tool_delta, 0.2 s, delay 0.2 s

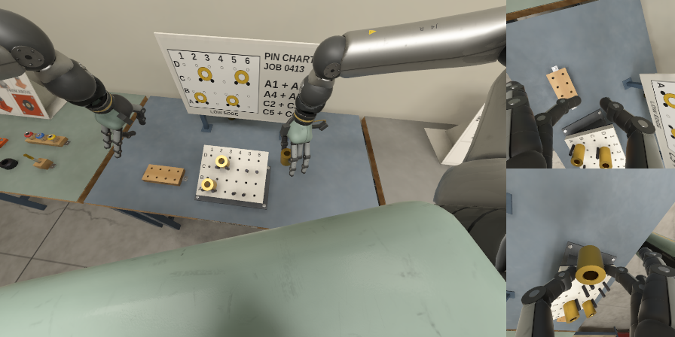R 121 505 340, -13 98 -14, 33 -9 -94, 37, tips 0 -28 144, 23 78 145, 0 26 146, -23 79 145. L -379 428 392, -10 93 34, 56 -23 80, 28, tips 0 23 145, 23 -99 132, 0 -22 146, -23 -103 129. Base. Camera 1510, 0 87 49, 100 0 0

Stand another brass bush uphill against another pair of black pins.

R429533511498517445485t500530488i500500500m500457479r500500500 L500500500500500500501t500501500i500496496m500499500r500500500 B500500500
